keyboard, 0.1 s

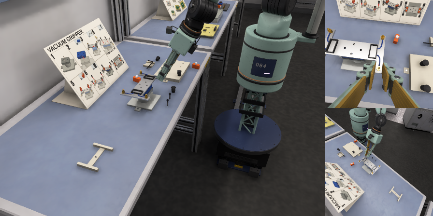R 1 578 1049, -45 89 13, 34 4 94, 19. Base. Camera 682, 0 59 81, 100 0 0

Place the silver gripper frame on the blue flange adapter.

> f3 x19
